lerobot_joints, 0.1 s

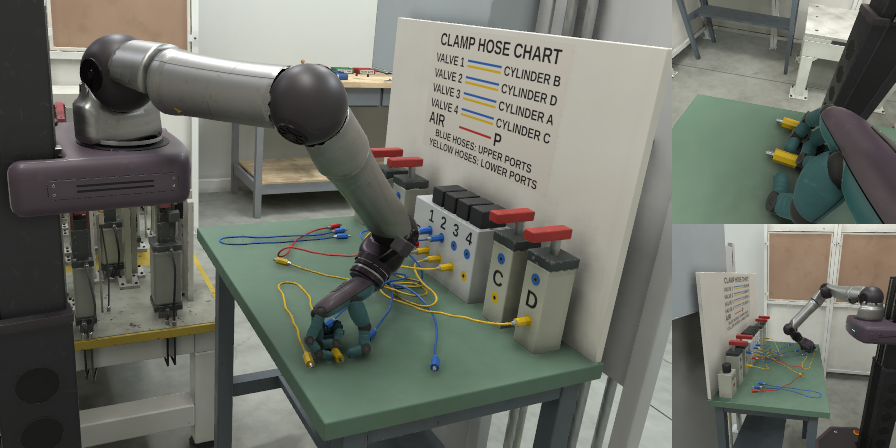R joints 63 89 48 88 97 -93 48, 316 -287 857, -13 -47 -87, -96 27 0, 12, tips 17 28 106, 17 66 108, 6 44 74, -10 40 66, -21 39 59. Torso joints 848. Base. Camera -162 -1027 1393, 49 81 -33, 86 -50 7
{"j1.pos": 63.0, "j2.pos": 89.4, "j3.pos": 47.6, "j4.pos": 88.2, "j5.pos": 96.9, "j6.pos": -93.5, "j7.pos": 47.9, "grip.pos": 12, "thumb_x.pos": 17.0, "thumb_y.pos": 28.1, "thumb_z.pos": 106.2, "index_x.pos": 17.4, "index_y.pos": 65.7, "index_z.pos": 107.7, "middle_x.pos": 6.4, "middle_y.pos": 43.6, "middle_z.pos": 73.8, "ring_x.pos": -10.2, "ring_y.pos": 40.5, "ring_z.pos": 65.6, "little_x.pos": -21.2, "little_y.pos": 39.4, "little_z.pos": 59.4, "t1.pos": 847.5, "forward.pos": 0.0, "left.pos": 0.0, "turn_left.pos": 0.0}

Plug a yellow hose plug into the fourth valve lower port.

{"j1.pos": 63.1, "j2.pos": 89.3, "j3.pos": 47.6, "j4.pos": 88.5, "j5.pos": 96.9, "j6.pos": -93.4, "j7.pos": 48.0, "grip.pos": 11, "thumb_x.pos": 16.4, "thumb_y.pos": 28.4, "thumb_z.pos": 106.4, "index_x.pos": 17.4, "index_y.pos": 64.7, "index_z.pos": 107.7, "middle_x.pos": 6.4, "middle_y.pos": 43.7, "middle_z.pos": 74.2, "ring_x.pos": -10.3, "ring_y.pos": 40.6, "ring_z.pos": 65.3, "little_x.pos": -21.6, "little_y.pos": 39.2, "little_z.pos": 59.3, "t1.pos": 847.5, "forward.pos": 0.0, "left.pos": 0.0, "turn_left.pos": 0.0}
